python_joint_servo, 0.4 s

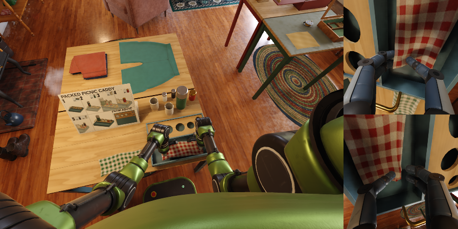R joints 6 -7 79 -2 -98 -4, 371 -254 817, 24 0 -97, 97 -4 24, 21, tips 0 -20 145, 12 19 146, -12 18 146. L joints -38 9 61 15 -92 34, 383 -30 818, 23 -1 -97, -97 4 -23, 21, tips 0 20 145, 12 -19 147, -12 -19 146. Torso joints 828. Base. Camera 96 -16 1814, 45 -11 -89, -23 -97 0
right.servo_j([0.110, -0.119, 1.375, -0.030, -1.712, -0.072])
right.gripper.move(0.021)
right.move_thumb(0.000, -0.020, 0.145)
right.move_index(0.012, 0.019, 0.146)
right.move_middle(-0.012, 0.018, 0.146)
left.servo_j([-0.670, 0.158, 1.062, 0.264, -1.600, 0.589])
left.gripper.move(0.021)
left.move_thumb(0.000, 0.020, 0.145)
left.move_index(0.012, -0.019, 0.147)
left.move_middle(-0.012, -0.019, 0.146)
torso.move(0.828)
base.move(0.000, 0.000, 0.000)

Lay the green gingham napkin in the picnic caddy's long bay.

right.servo_j([0.109, -0.166, 1.568, -0.022, -1.771, -0.075])
right.gripper.move(0.026)
right.move_thumb(0.000, -0.023, 0.145)
right.move_index(0.012, 0.021, 0.146)
right.move_middle(-0.012, 0.021, 0.147)
left.servo_j([-0.675, 0.096, 1.288, 0.218, -1.687, 0.631])
left.gripper.move(0.026)
left.move_thumb(0.000, 0.022, 0.146)
left.move_index(0.012, -0.021, 0.147)
left.move_middle(-0.012, -0.021, 0.147)
